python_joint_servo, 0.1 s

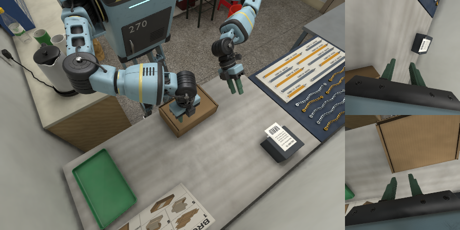R joints 111 22 -101 81 93 -80 57, 551 -105 163, 3 0 -100, -2 100 0, 32. L joints 101 42 -101 112 32 -68 -3, 574 179 144, 71 1 -70, 70 1 71, 38. Torso joints 467. Base. Camera 810 -320 816, -40 24 -88, 56 83 -3
right.servo_j([1.944, 0.384, -1.756, 1.415, 1.620, -1.395, 1.003])
right.gripper.move(0.032)
left.servo_j([1.762, 0.731, -1.767, 1.953, 0.554, -1.195, -0.047])
left.gripper.move(0.038)
torso.move(0.467)
base.move(0.000, 0.000, 0.000)

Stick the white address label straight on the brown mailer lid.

right.servo_j([1.941, 0.382, -1.758, 1.413, 1.620, -1.394, 1.002])
left.servo_j([1.748, 0.694, -1.760, 1.740, 0.511, -1.032, -0.115])
left.gripper.move(0.034)
